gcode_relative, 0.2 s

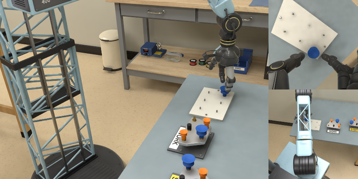R 642 444 930, 1 0 -100, -76 65 0, 50, tips 0 -38 176, 30 124 157, 0 36 178, -30 125 157. Camera 1327 -689 1709, -64 57 -52, 70 71 -8

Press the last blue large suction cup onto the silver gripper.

G91 G1 X0.3 Y0.4 Z-1.3 A0.0 B0.0 C0.0 S50.3
